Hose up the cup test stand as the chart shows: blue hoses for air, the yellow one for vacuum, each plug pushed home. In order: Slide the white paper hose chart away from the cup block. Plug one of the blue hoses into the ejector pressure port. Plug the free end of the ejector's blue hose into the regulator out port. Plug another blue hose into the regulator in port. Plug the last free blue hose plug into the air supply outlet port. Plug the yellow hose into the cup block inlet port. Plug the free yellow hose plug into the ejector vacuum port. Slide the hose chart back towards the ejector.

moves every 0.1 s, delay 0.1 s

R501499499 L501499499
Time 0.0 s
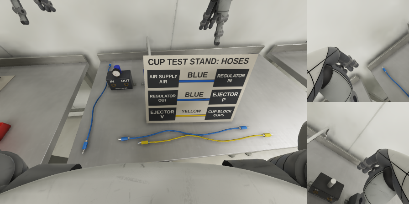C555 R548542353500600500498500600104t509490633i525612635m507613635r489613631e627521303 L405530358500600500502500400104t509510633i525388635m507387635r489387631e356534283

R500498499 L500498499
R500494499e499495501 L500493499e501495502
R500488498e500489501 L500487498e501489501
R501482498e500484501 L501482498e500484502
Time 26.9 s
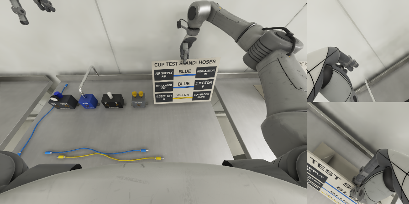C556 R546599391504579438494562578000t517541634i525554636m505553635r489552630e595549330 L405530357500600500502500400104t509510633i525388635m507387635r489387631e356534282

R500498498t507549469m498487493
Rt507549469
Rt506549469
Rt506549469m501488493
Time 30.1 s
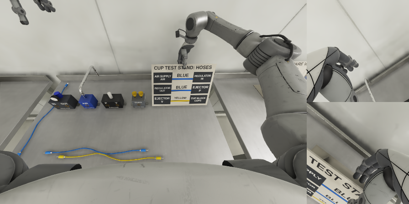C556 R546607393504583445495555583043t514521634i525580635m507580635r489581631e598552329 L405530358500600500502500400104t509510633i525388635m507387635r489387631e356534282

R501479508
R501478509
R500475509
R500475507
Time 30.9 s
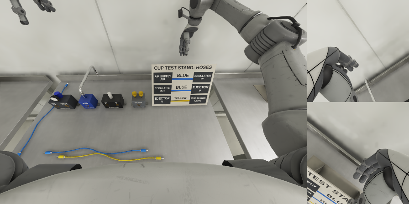C556 R546588400503586448494552585043t514521634i525580635m507580635r489581631e592542332 L405530358500600500502500400104t509510633i525388635m507387635r489387631e356534282

hold
hold
B500502500
B499508500
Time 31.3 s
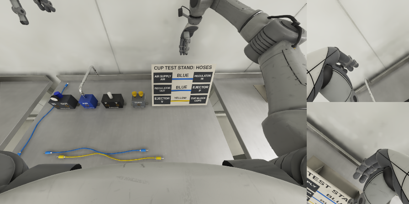C556 R546588400503586448494552585043t514521634i525580635m507580635r489581631e592542332 L405530358500600500502500400104t509510633i525388635m507387635r489387631e356534282

B498517500
B496526500
B495535500
B494543500
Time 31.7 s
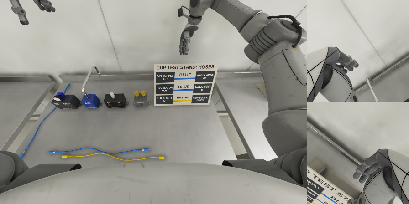C556 R545588400503586448494552585043t514521634i525580635m507580635r489581631e590542331 L405530357500600500502500400104t509510633i525388635m507387635r489387631e354534282

B493549500
B493554500
B492559501
B492562501
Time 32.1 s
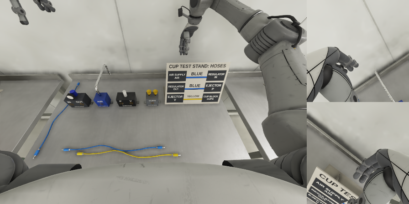C555 R546588400503586449494552585043t514521634i525580635m507580635r489581631e592542332 L405530357500600500502500400104t509510633i525388635m507387635r489387631e355534282

B492564500
B491565500
B491564500
B492562500
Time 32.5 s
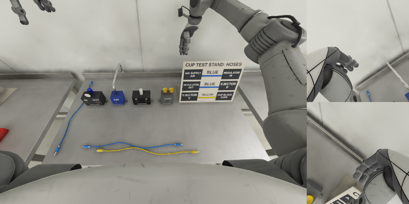C556 R546588400503586448494552585043t514521634i525580635m507580635r489581631e592542331 L405530357500600500502500400104t509510633i525388635m507387635r489387631e356534282

B492559500
B492554501
B493548501
B495541500
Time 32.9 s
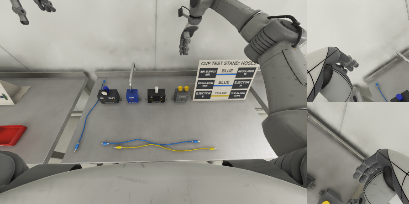C556 R546588400503586448494552585043t514521634i525580635m507580635r489581631e593542332 L405530358500600500502500400104t509510633i525388635m507387635r489387631e357534282

B496534500
B497526500
B498517500
hold
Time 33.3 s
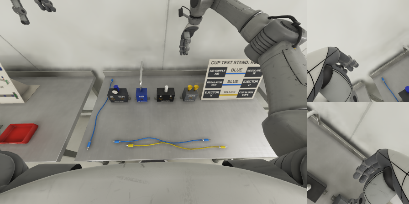C555 R547588401503586448494552585043t514521634i525580635m507580635r489581631e593542332 L406530358500600500502500400104t509510633i525388635m507387635r489387631e357534283

hold
hold
hold
hold
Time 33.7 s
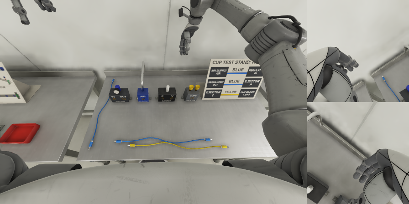C556 R546588400503586448494552585043t514521634i525580635m507580635r489581631e592542332 L406530358500600500502500400104t509510633i525388635m507387635r489387631e356534283

hold
hold
hold
hold
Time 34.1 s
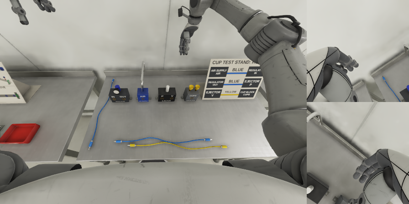C556 R546588400503586448494552585043t514521634i525580635m507580635r489581631e592542332 L405530358500600500502500400104t509510633i525388635m507387635r489387631e356534282

hold
Li499500500m500504500
Li497500500m499525496r499517501
Li494500500m499554477r499546491
